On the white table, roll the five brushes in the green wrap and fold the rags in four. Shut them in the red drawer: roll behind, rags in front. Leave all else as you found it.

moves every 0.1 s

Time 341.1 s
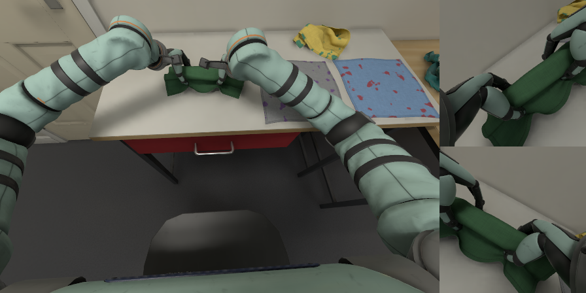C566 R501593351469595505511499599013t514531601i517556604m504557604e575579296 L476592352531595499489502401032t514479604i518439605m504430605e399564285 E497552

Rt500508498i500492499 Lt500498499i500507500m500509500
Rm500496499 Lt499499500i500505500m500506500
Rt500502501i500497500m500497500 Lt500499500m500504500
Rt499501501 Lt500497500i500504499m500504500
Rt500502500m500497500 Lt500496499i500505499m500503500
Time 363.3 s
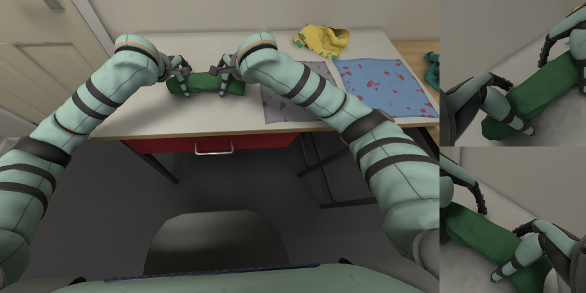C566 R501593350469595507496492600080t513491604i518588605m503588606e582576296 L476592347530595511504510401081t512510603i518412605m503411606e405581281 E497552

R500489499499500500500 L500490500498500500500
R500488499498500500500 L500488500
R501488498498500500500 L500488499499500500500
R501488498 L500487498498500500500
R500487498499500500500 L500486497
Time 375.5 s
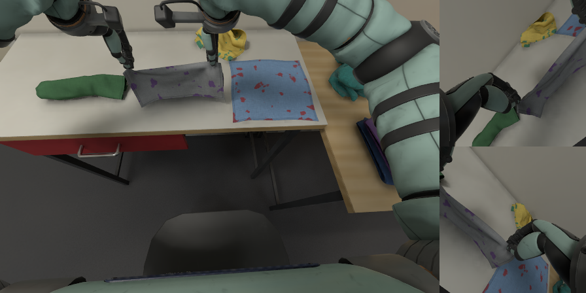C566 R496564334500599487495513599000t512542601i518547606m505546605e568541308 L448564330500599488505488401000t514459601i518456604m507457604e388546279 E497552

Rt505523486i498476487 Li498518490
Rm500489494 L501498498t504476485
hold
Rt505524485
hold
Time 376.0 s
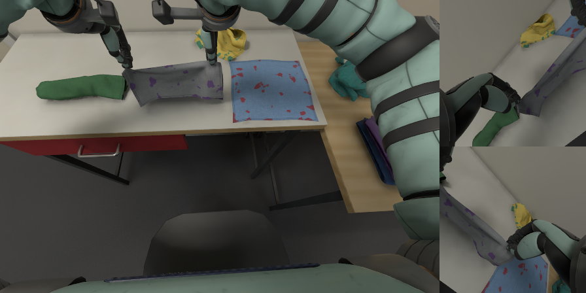C566 R496564333500599486495514599000t513542601i518547606m506547605e568540308 L448563329501599487505487401000t514459601i518456604m507457604e387544279 E497552

R501498498
R502498498 L502498498
hold
hold
hold
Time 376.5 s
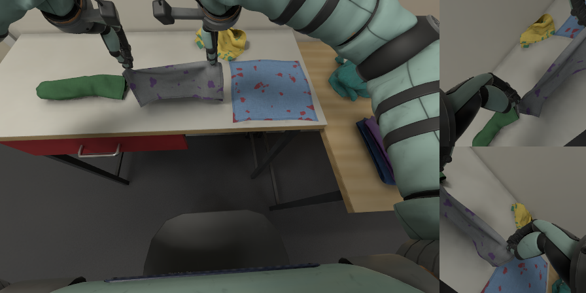C566 R496564333500599486495514599000t513542601i518547606m506547605e568540308 L449563329501599487505487401000t513458601i518456604m507457604e387544279 E497552

hold
hold
hold
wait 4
R500503506498500500500 L500503506498500500500
R500508514496500500500 L499507514496500500500
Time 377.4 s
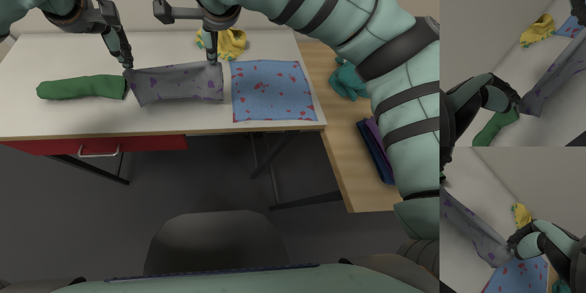C566 R496564335500599485495515599000t513542601i518547606m506547605e567541308 L449564330501599486505486401000t513458601i518456604m507457604e388545280 E497552

R500510517496500500500 L499509517496500500500
R500510517496500500500 L500509516496500500500
R500512518495500500500 L501512516495500500500
R501514519494500500500e487518500 L501515518494500500500
R501516519494500500500e486518499 L500516519494500500500
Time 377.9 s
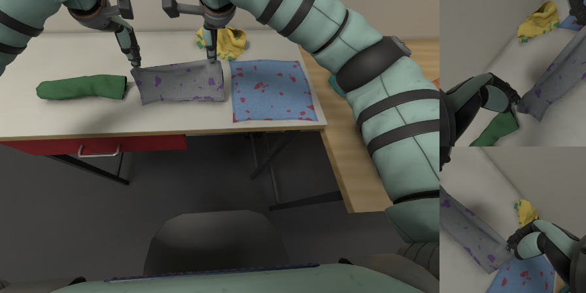C566 R496572345501597474495526596000t513542601i518547606m506547606e563548308 L448571340501597475504475403000t513458601i518456604m507457604e394549284 E497552

R501517518494500500500e486515499 L500516519494500500500
R500518518494500500500m498488493 L500517519494500500500
R499520518494500500500 L499518519494500500500
R499521519494500500500 L499519519494500500500e522514511
R499520518495500500500 L499519518494500500500
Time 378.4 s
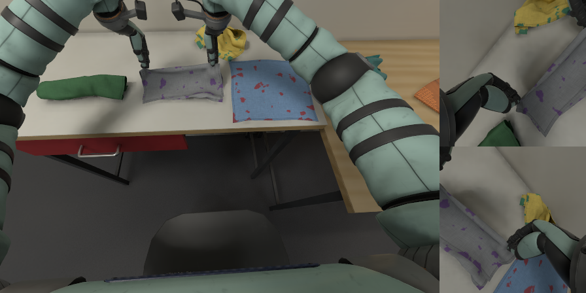C566 R495583355502592461495539592000t511543601i518547606m501546605e554553307 L448581351502593462504462407000t513458601i518456604m507457604e403555290 E497552

R500515513496500500500 L500516514495500500500
R500510508496500500500 L501511510497500500500
R500508506496500499500 L500509507497500500500
R500508505497500499500 L500509506496500500500
R501510505497500500500 L500510507496500500500
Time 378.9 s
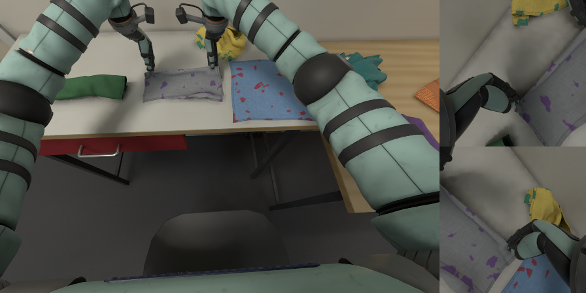C566 R495591361503588453495547588000t511543601i518547606m501546605e546553306 L447589357502589454504454412000t513458601i518456604m507457604e411557293 E497552

R501509505496501500500 L500509506497500500500
R501505502 L500505503498500500500
R501500499500500500500
L501498498
hold
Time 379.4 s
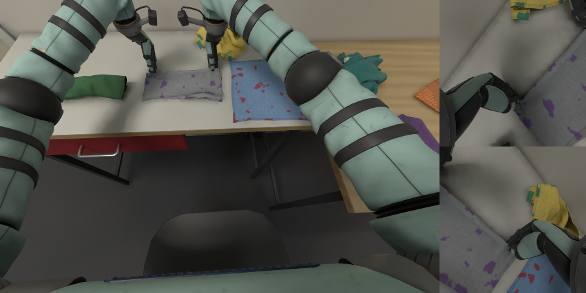C566 R495594363502586450496550586000t511543601i518547606m501546605e542552306 L447592359503587450504450413000t513458601i518456604m507457604e414557295 E497552

hold
hold
R501498498t505520488i498478489m503490495 L501498499t503479488i498517491
R501497498t503509496i499487494m503494497 L501497500t501491496i499509496m498504498
R501496498t502489503i500502499m502504500 L500496500t500510502i500495500m498494500
R501496499t501488504i499501500m501502500 Lt500512503i499496501m498494501
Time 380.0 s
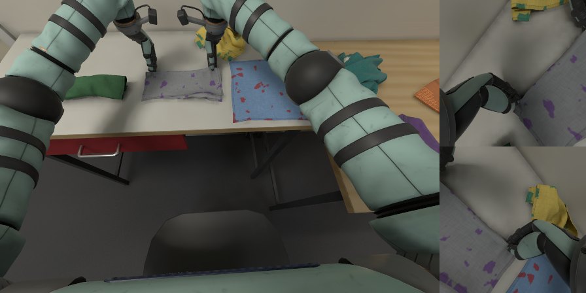C566 R495593363502586450496550586000t512540601i518549606m503548605e542551306 L447592359502587450504450413000t513460602i518453605m505456603e415557295 E497552

Rt501480504i499507500m501508500 L501497499t500518503i500492501m499489502
R501496499501500500500t501487503i499503500m500503500 L501496500501500500500t500509502i500497500m499495501
R501494503503500500500t500490501i500507500m500507500 L501495504503500500500t500509501i500493500m499492501
R501492507506500501500t500499500i500501500m500501500 L500493508506500501500t500502500i500498500m499498500
R501492507507500501500t500496499i500506500m500506500 L499492509507500501500t500507500i500493500m500493500
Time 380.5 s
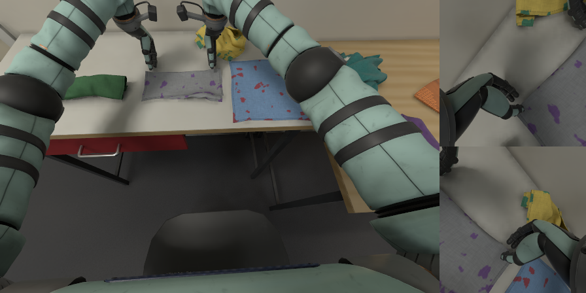C566 R494591366502589455495545589018t513524605i517554606m503555605e541550306 L447590363502590456504456410017t513475604i518446605m503445605e416556295 E497552

R501491506507500500500t500500499i500501500m500501500 L499490508508500500500t500502500i500498500m500499500
R501487502511500500500t500494500i500506500m500506500 L500486503511500500500t500507500i500493500m500494500
R502482498515500501500t500498500i500502500m500501500 L501481496514500501500t500502500i500498500m500498500
R502480495516500501500t500493500i500507500m500506500 L502479494516500501500t500507500i500493500m500493500
R501481495514500501500t500493500i500507500m500507500 L502481495515500501500t500507500i500494500m500494500
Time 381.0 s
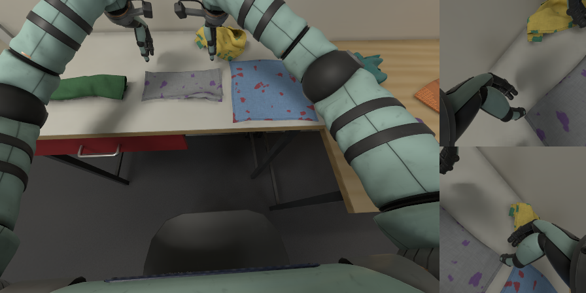C566 R494583368501598478495522597030t513518605i517561606m503561605e550552307 L447582364500598479504479402031t513482604i518439605m504438605e408557292 E497552

R501488496508500501500 L501488497508500500500
Lm500497500
R501499500500500500500 L501499500500500500500
L501498499
R501498498
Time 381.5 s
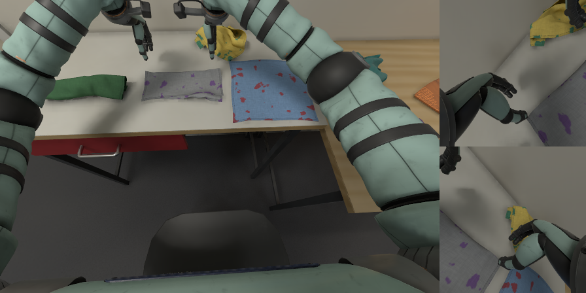C566 R494581368501598482495518598039t513513605i518565606m503566605e553553307 L447580364501599483504483402040t513487604i518435605m504434605e406557291 E497552

B499500500
B490500500
B475500499
B463500499
L501493492 B459500499
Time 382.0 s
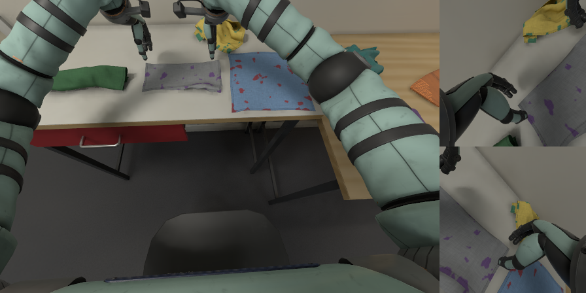C566 R495581367501598482495518598039t513513605i518565606m503566605e554552308 L447580363500599483504483402040t513487604i518435605m504434605e405557292 E497552

B465500500
B480500500
hold
hold
hold
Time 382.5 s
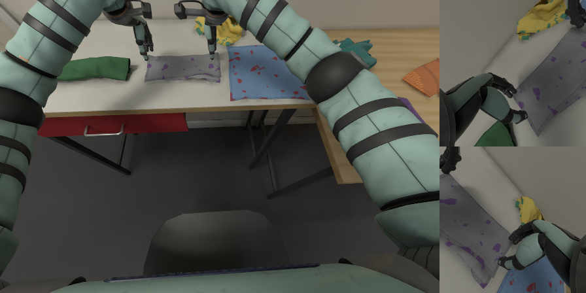C566 R495583368501598481495519598039t513513605i518565606m503566605e553552306 L447582364501598482504482402040t513487604i518435605m504434605e407557290 E497552

hold
hold
hold
hold
hold
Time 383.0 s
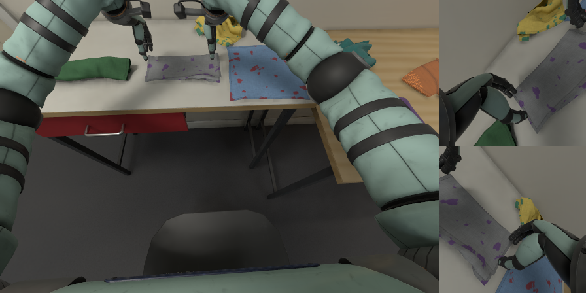C566 R495581368501598482495518598039t513513605i518565606m503566605e553553307 L447581364501599483504483402040t513487604i518435605m504434605e406557291 E497552

hold
R503498498m500499500 L501498498500501500500
R514496497501500500500t500499500i500501500m500501500 L505498498501507500500t500501500i500499500m500499500
R526496497502500500500t500498500 L509499500503514499500i500498500
R531497498502500500500 L512499500503517498500m500499500
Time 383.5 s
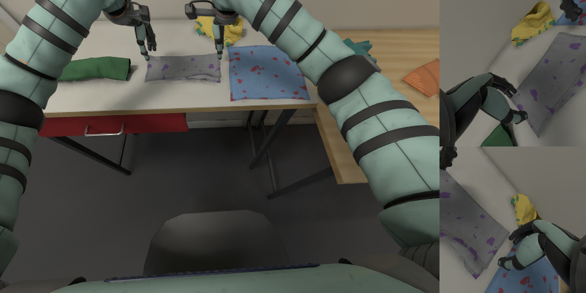C566 R502581368501599485495516599041t513512605i518566606m503566605e559554307 L449581365499599486490486402042t513488604i518434605m503433605e406559291 E497552

R532498499502500500500i500502500m500501500 L512499500503517498500t500502500i499498500m500498500
R531498500m500501500 L510499500503517499500
R530497500501500500500t500499500m500502500 L509499499503517499500t500502500i500498500
R529497500502500500500m500501500 L509499499503517498500i500499500
R529498501502500500500t500498500i500501500m500501500 L510499499502517498500t500502500i500499500m500499500
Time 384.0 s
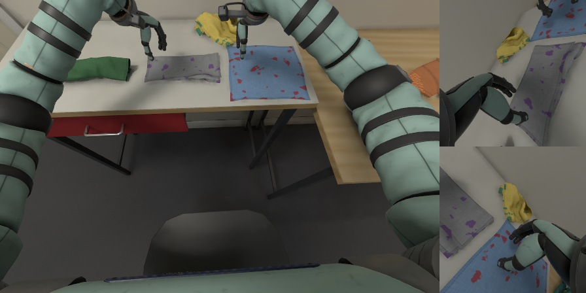C566 R518580369500599488495512599044t512511605i518568606m503568605e574557305 L454581365498600491458491410045t513490604i518432605m503432605e407561290 E497552

R529498500502500500500m500501500 L510499499502516499500i500499500
R530499499i500502500 L509499500503516499500t500502500i500498500m500498500
R530499499501500500500i500501500m500501500 L509499501503517498500
R529498498502500500500t500499500i500501500m500501500 L510499501503517498500m500498500
R529498498502500500500m500501500 L510499500503517499500t500501500i500499500
